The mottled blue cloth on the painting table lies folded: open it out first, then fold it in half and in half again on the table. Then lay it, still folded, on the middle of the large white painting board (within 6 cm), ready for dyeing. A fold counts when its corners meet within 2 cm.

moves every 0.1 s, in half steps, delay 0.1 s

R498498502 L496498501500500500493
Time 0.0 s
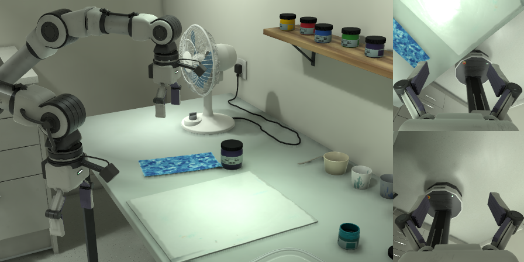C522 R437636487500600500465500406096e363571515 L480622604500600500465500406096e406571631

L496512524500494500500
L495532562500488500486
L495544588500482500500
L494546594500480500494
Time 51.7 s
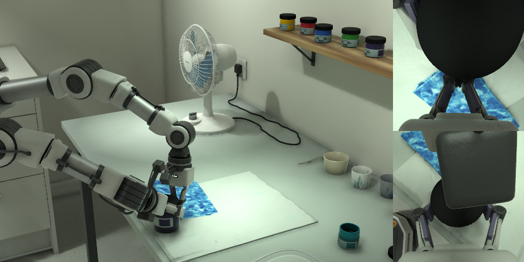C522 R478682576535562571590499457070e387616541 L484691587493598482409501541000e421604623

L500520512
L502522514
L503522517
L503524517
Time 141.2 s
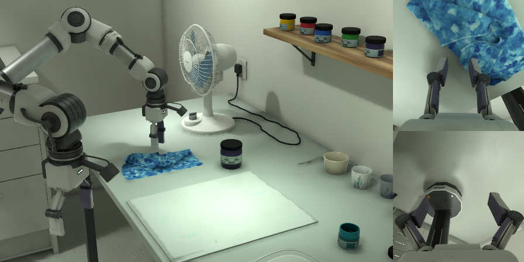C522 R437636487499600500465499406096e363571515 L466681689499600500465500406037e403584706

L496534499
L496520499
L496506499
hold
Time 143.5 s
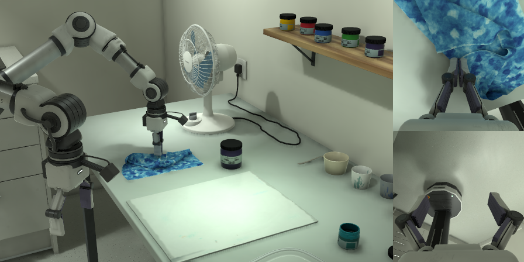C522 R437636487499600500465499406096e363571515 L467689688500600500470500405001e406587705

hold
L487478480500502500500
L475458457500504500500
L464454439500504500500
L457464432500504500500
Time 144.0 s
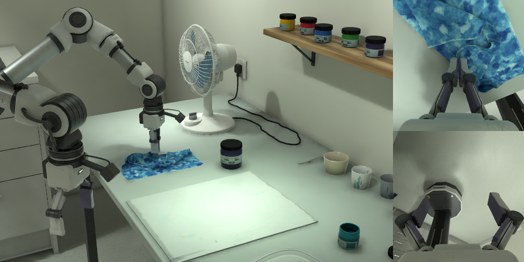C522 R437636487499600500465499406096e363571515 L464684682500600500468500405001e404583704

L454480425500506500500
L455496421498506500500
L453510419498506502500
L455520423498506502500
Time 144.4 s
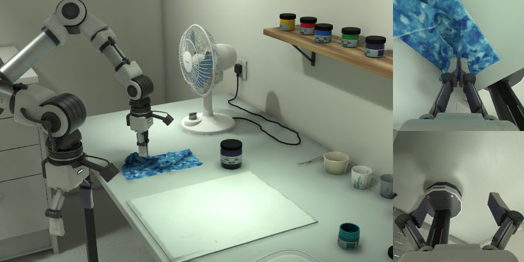C522 R437636487499600500465499406096e363571515 L456681668501600501465501406001e402574695

L470516452
hold
L496500499
hold
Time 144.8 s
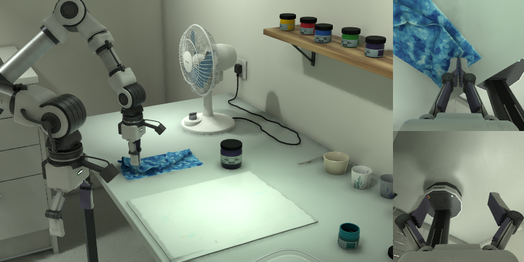C522 R437637487499600500465499406096e363571515 L450684657500600501463501407001e405571685

hold
hold
hold
L496498497
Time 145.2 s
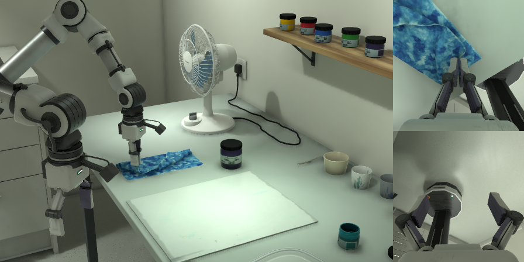C522 R437636487499600500465499406096e363571515 L450684658500600500463500407001e405571685

hold
hold
L498498500
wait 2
L490510486
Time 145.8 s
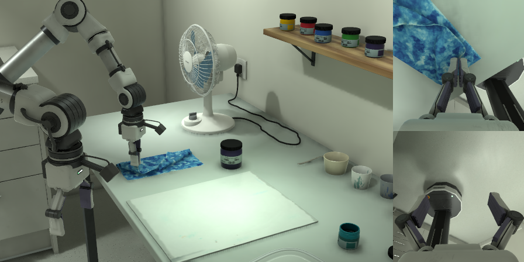C522 R437636487499600500465499406096e363571515 L450684657500600500463500407001e405571685

L483522471
L478526464500502498500
L479524468500502498510
L485514479500500500509
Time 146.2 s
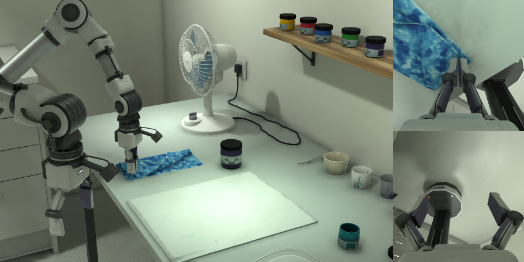C522 R437636487499600500465499406096e363571515 L448688652500600500462500407001e407571678

L494504491498500500517
L496498497
L494496497
L489492484
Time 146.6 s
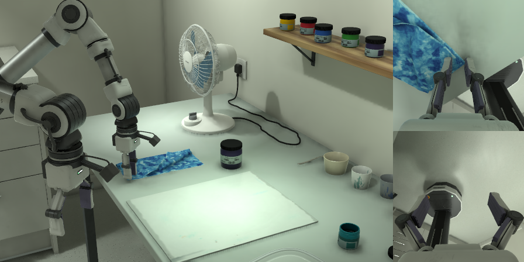C522 R437636487499600500465499406096e363571515 L446690649500600500462500407022e408571675

L485484471
L487458471
L494434487500504500505
L514442527500524500500
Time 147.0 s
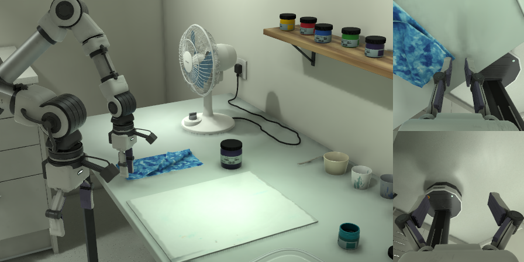C522 R437637487499600500465499406096e363571515 L444684644501600500462500408022e406566669

L534466563500544500507
L546480583500554500500
L550482586500556500505
L548480584502558500500
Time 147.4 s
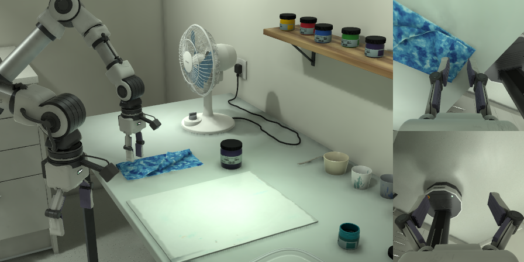C522 R437636487499600500465499406096e363571515 L452677657501600499435500424034e401567684

L545478581504558499504
L545478581502556498500
L546478583502556498505
L546480583502556498500
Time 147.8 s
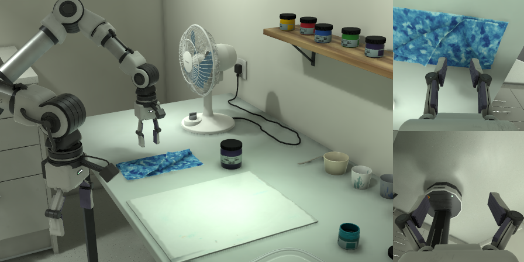C522 R437636487500600500465499406096e363571515 L462672675500600498410499457044e400574699

L546480583504558499504
L545478581504558499500
L543478577504554499500
L526486549502532500500
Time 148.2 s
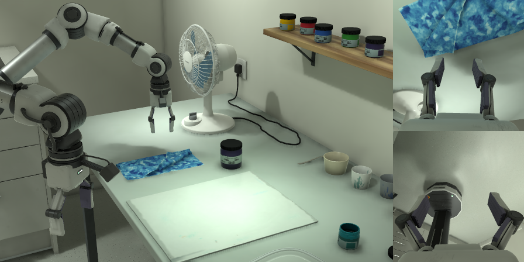C522 R437636487500600500465499406096e363571515 L471669690500600498400500493050e400580705

L509494520502512500500
hold
hold
L501536482502500498500
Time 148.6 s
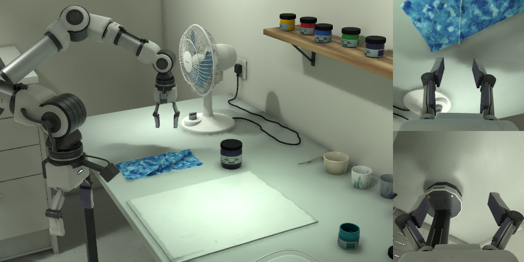C522 R437636487499600500465499406096e363571515 L474667696500600499400500508050e402582706

L506574465502502498500
L508586465502502498500
L504574474502502498500
L498564486
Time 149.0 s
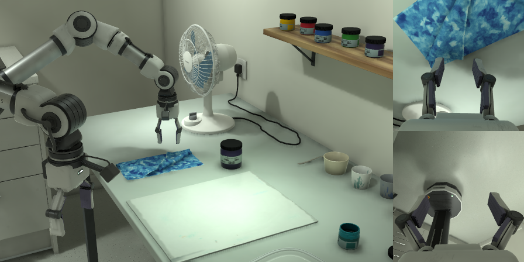C522 R437637487499600500465499406096e363571515 L476681690500600501400500509050e408585700

L497554495
L496530499
L498510500
hold
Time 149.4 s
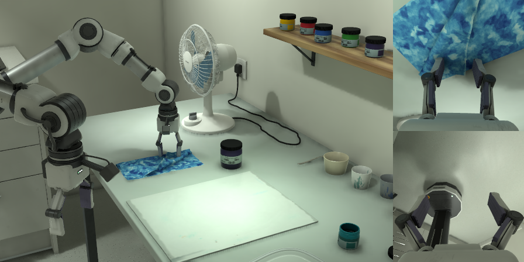C522 R437636487499600499465499406096e363571515 L476691689500600501400500509050e412590697

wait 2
L496498499
L496500499
L496502499
L498502500500500500494
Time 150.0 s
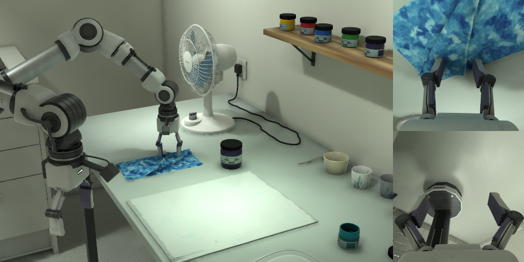C522 R437636487499600500465499406096e363571515 L476691689501600501400500509050e412590697

L498502498
L496502497500500500490
L497502495500500500490
L497502495500500500490
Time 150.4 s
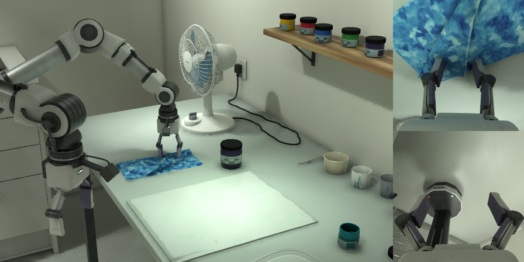C522 R437636487499600500465499406096e363571515 L476692689500600501400500509049e413591697

L496504497500500500490
L496504497500500500490
L496504497500500500495
L494504497500500500490
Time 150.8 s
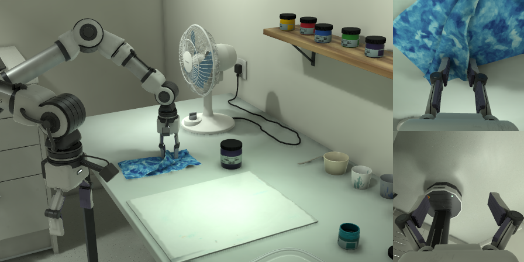C522 R437636487500600500465499406096e363571515 L476692688501600501400501509030e413590696

L494504497
L496504497500500500493
L497502495
L495502495500500502497
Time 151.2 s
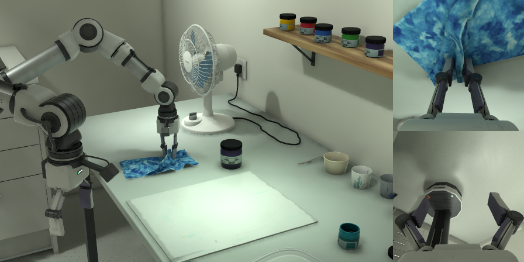C522 R437636487499600500465499406096e363572515 L476692688501600501400501509017e413590696

hold
L494502497
L495502495
hold
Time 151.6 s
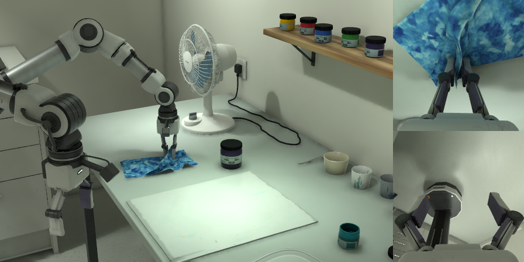C522 R437636487499600500465499406096e363571515 L476692687501600501400501509010e413590696

hold
hold
L496492501
L496480501
L496472501
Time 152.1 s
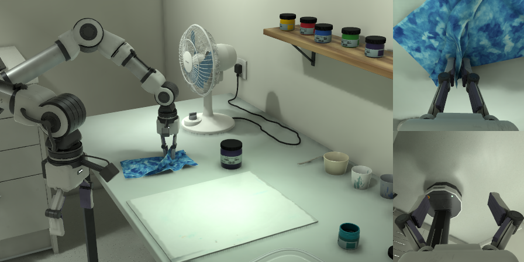C522 R437636487499600500465499406096e363571515 L476692687500600501400500509010e413590696

L496470501
L498480502
L498492502500500500495
L498498500500500500495
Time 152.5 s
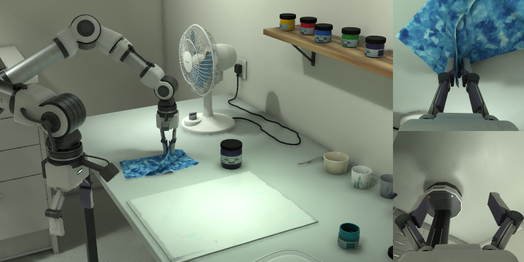C522 R437636487500600500465499406096e363571515 L476687687500600500400500509010e411587697

L496498497
L497498495
hold
hold
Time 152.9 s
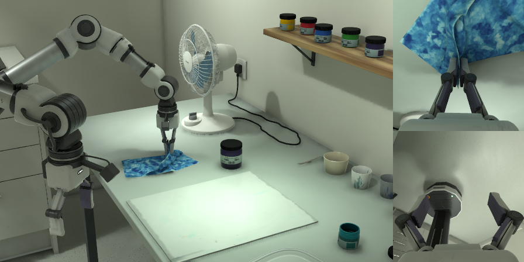C522 R437636487499600500465499406096e363571515 L476687687500600500400500509003e411587697

hold
L498496500500500498507
L498496502500500498511
hold
L496496501
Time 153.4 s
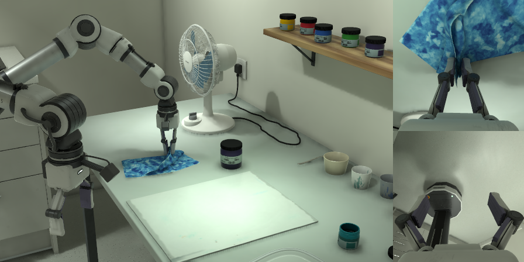C522 R437636487499600500465499406096e363571515 L476687687501600501400501509014e411587697

L498494502
L497494504
L498496502
hold
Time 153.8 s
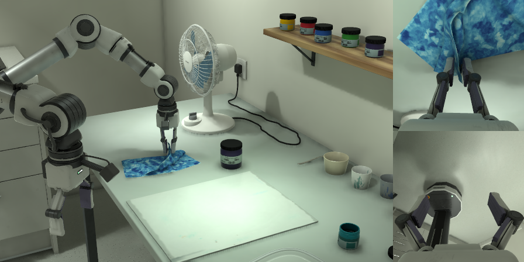C522 R437636487499600500465499406096e363571515 L476686688501600501400501509014e411587697

hold
L498492502
L498488502
L498486502
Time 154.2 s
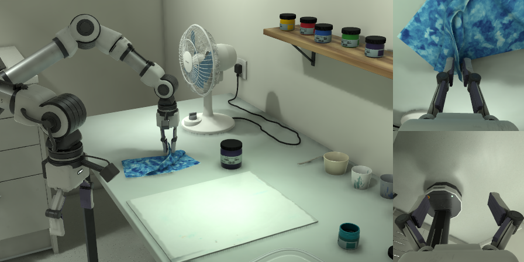C522 R437636487499600500465499406096e363571515 L476686688501600501400501509014e410587698

L495488503502500500493
L495492503502500500486
L498496502
L498496500
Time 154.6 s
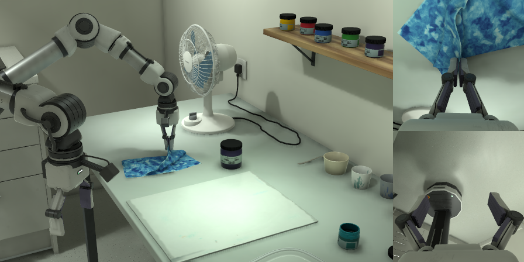C522 R437636487499600500465499406096e363571515 L476684689501600501400501509002e410586698

L496496497
hold
hold
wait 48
L514488490500522500500
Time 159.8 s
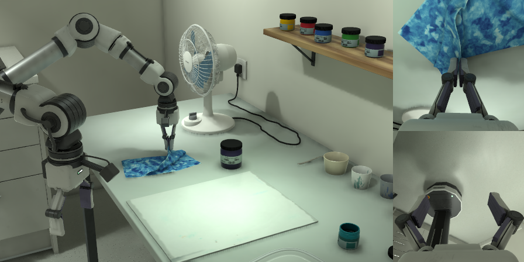C522 R437636487499600500465499406096e363571515 L476684689501600501400501509002e410586698

L531478483500544502500
L540476479500552502500
L540480479498552500500
L540490481498552498500
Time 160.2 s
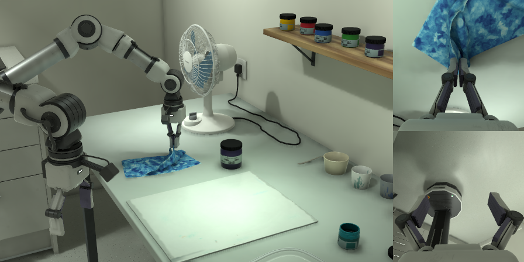C522 R437636487499600499465499406096e363571515 L482681686500600501406499534002e413587691

L540502481500554498500
L538514480500552500500
L536520480498550500500
L520514487498532498500
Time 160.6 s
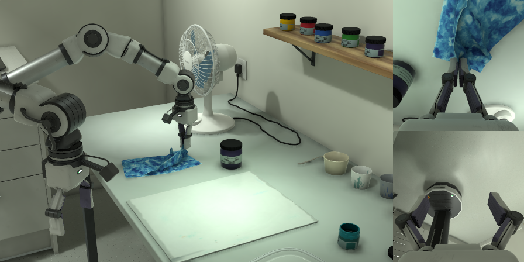C522 R437636487500600499465499406096e363571515 L491681682499600500426499567002e420592682

L505504497
hold
hold
hold
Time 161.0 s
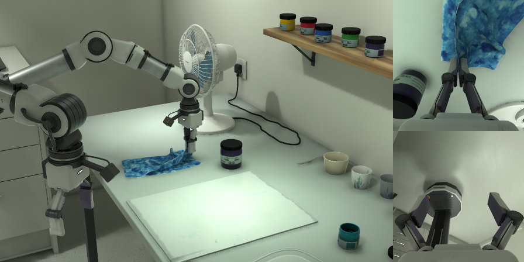C522 R437636487499600500465499406096e363571515 L494684680500600500436500577002e422595680

hold
hold
L496498501
hold
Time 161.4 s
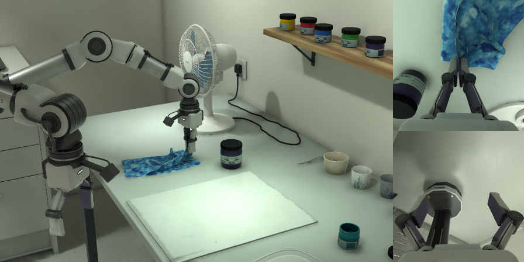C522 R437636487499600500465499406096e363571515 L494683680500600500436500577002e422595680

hold
L498496500
hold
L501504496500504500500
L510516490502512500500
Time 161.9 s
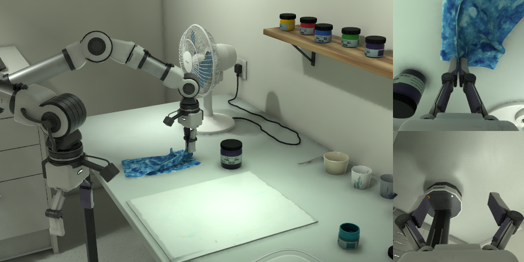C522 R437636487499600500465499406096e363571515 L494684681500600500436500577002e422596680

L517524485502518500500
L520526481500520500500
L515520486500516500510
L506508491500508498508
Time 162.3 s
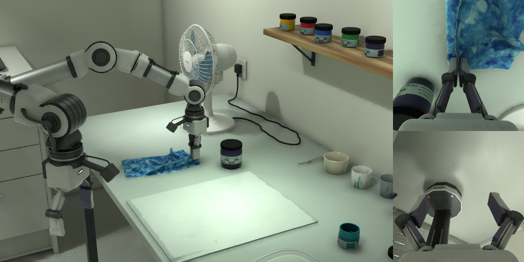C522 R437637487499600500465499406096e363571515 L498688678499600500445499583002e425602675

L499500496500502498518
L496496497
L502496490
L510494477
